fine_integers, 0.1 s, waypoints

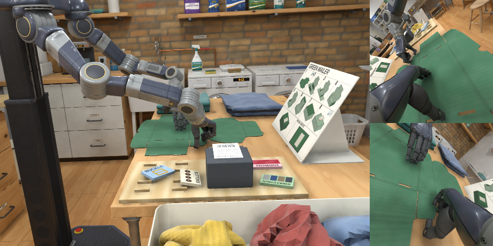R 615 -172 858, 3 6 -100, 37 93 7, 25, tips 16 19 106, 16 74 107, 6 43 74, -10 40 66, -21 39 60. L 506 57 875, 1 -3 -100, -18 98 -3, 96, tips 15 13 122, 21 -106 124, 5 -107 125, -13 -107 122, -28 -104 102. Base. Camera 627 -1327 1283, -6 96 -28, 100 5 -5
61455,-17224,85761,5948,30657,1053,2460,1627,1906,10635,1640,7400,10745,604,4332,7436,-971,4031,6632,-2149,3915,5954,50596,5657,87471,-2773,31184,-532,9600,1535,1312,12207,2110,-10567,12423,452,-10672,12524,-1254,-10690,12154,-2815,-10438,10222,0,0,0

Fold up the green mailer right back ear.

61563,-16371,85616,5971,30666,1030,2488,1620,1958,10619,1667,7422,10704,605,4333,7447,-973,4035,6648,-2125,3922,5985,50502,5612,86004,-2815,31305,-367,9600,1498,711,12356,2112,-10567,12423,179,-11020,12585,-1257,-10690,12154,-2817,-10437,10223,0,-10,-10
